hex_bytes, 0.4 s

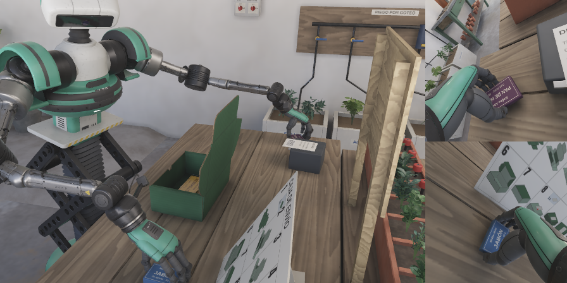R -107 599 632, 0 100 0, 95 0 -31, 76, tips 15 5 124, 21 98 127, 4 95 125, -13 95 122, -28 95 107. L 348 595 1367, 0 100 0, -99 0 -10, 51, tips 16 -14 124, 21 -80 125, 4 -80 125, -13 -80 122, -27 -76 109. Base. Camera 1406, 0 41 91, 100 0 0

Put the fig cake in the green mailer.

86874664C8007FE7D05C5800800800800800800800800800800800800800800800785AD85BE80C8048A4A00800800800800800800800800800800800800800800800800800800
